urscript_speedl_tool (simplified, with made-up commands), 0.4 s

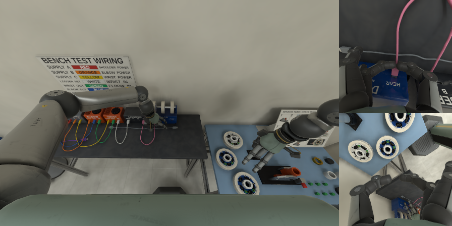R 402 540 207, -17 98 5, -59 -6 -80, 15, tips 0 -17 129, 23 103 129, 0 16 131, -23 99 133. L -104 667 423, 8 99 10, -100 8 -1, 0, tips 0 11 129, 23 -78 145, 0 -6 131, -23 -78 145. Base. Head 0 51. Camera 703, 0 78 63, 100 0 0

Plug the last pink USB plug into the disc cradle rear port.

right: speedl(in_tool([0.000, 0.001, -0.001, 0.00, 0.00, 0.00]), a=5)
right: rq_move(223)
right: set_thumb([0.000, 0.000, 0.000])
right: set_index([0.000, 0.000, 0.000])
right: set_middle([0.000, 0.000, 0.000])
right: set_ring([0.000, 0.000, 0.000])
left: speedl(in_tool([-0.016, -0.002, -0.001, 0.00, 0.00, 0.00]), a=5)
left: rq_move(255)
left: set_thumb([0.000, -0.004, -0.001])
left: set_index([0.000, 0.000, 0.000])
left: set_middle([0.000, 0.006, -0.003])
left: set_ring([0.000, 0.000, 0.000])
set_base([0.000, 0.000, 0.000])
set_head([0.00, 0.00])
